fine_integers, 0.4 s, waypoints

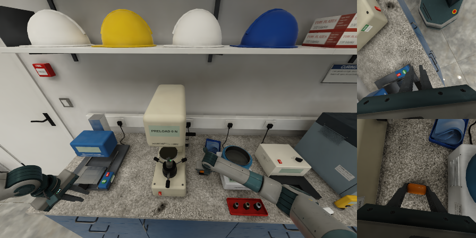R 631 -158 881, 34 -3 -94, -7 -100 0, 61. L 390 463 1041, 24 -10 -96, -90 36 -26, 19. Camera 143 5 1658, 83 2 -56, 3 -100 0
63150,-15819,88147,30772,-1127,5407,6134,39003,46263,104095,-16660,24687,-3331,1882

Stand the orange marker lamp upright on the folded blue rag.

63531,-15837,89361,30803,-1157,5395,5345,39023,46303,104068,-16657,24684,-3340,1882
